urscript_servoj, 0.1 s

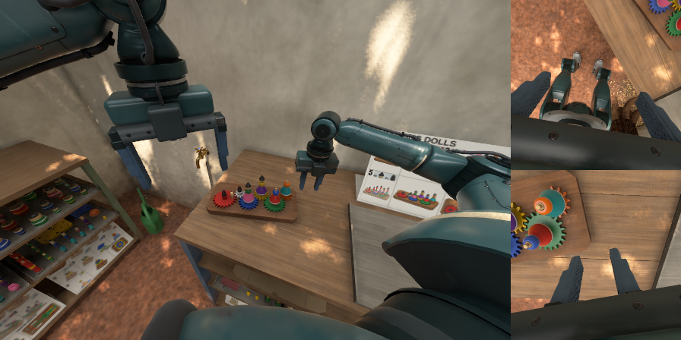R joints 61 70 -57 110 82 -97 65, 414 -352 162, 1 0 -100, -48 -88 -1, 35. L joints 110 12 -75 96 -67 106 -89, 352 -14 376, 0 0 -100, 0 -100 0, 110. Torso joints 469. Base. Camera 109 -33 549, 72 -30 -62, -39 -92 0
servoj([1.0565, 1.2222, -1.0028, 1.9197, 1.4366, -1.6935, 1.1376]) # right
rq_move(173) # right
servoj([1.9214, 0.2030, -1.3049, 1.6824, -1.1757, 1.8480, -1.5590]) # left
rq_move(0) # left
set_torso([0.469])
set_base([0.000, 0.000, 0.0000])

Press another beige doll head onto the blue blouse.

servoj([0.9831, 1.4072, -0.9851, 2.0168, 1.4968, -1.6090, 1.1050]) # right
servoj([1.9222, 0.2028, -1.3049, 1.6832, -1.1757, 1.8482, -1.5582]) # left
